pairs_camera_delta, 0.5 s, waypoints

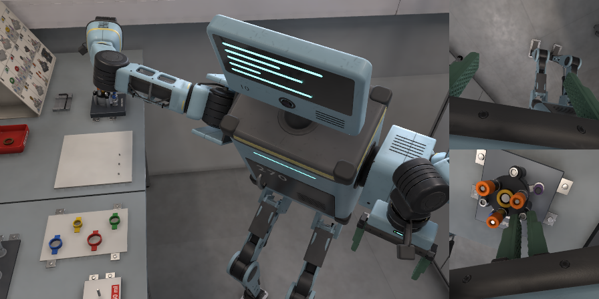R -427 -242 1557, -11 85 51, -64 -45 62, 9. L 318 215 838, -3 75 66, -85 -37 38, 110. Base. Camera 951, 3 -75 -66

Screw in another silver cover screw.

R: position x=-4 y=-1 z=+1 rotation rx=+5.8 ry=-50.1 rz=-29.7 grip=+4 | L: position x=+0 y=+0 z=+0 | base forward=+0 left=+0 turn_left=+0.0
